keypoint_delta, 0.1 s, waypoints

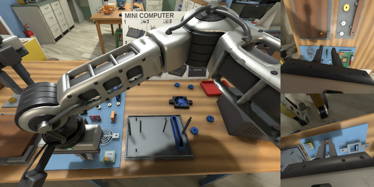R -145 352 116, 0 100 0, -100 0 -2, 11. L -334 224 258, 0 100 0, 16 0 99, 28. Base. Head -6 45. Camera 370, 0 70 71, 100 0 0

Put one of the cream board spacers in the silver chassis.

R518455515488499500510499501 L500500500500500500500500500 E499500
